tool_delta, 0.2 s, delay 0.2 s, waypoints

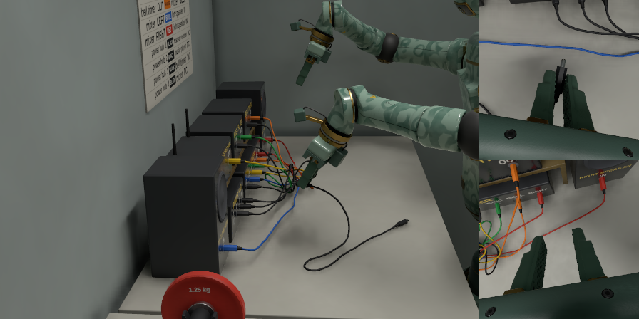R 166 367 1944, -45 89 6, 13 0 99, 30. L 126 490 1395, -45 86 24, 47 0 88, 11. Base. Camera 622, -1 30 95, 100 4 0

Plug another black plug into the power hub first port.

R500500500 L535458551520500467489 B500500500
